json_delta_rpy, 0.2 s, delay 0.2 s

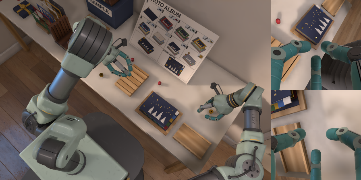R 551 -217 890, -27 35 -90, 64 -63 -44, 38, tips 0 -27 147, 24 14 146, -23 13 147. L 408 138 1035, 17 -72 -67, -38 -67 63, 19, tips 0 18 147, 15 -9 147, -15 -9 147. Base. Camera 84 -161 1802, 33 26 -91, 65 -76 2

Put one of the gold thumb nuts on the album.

{"right": {"position": {"x": 13.6, "y": -7.3, "z": -6.3}, "rotation": {"roll": -3.8, "pitch": -4.1, "yaw": 3.3}, "grip": 0.28}}
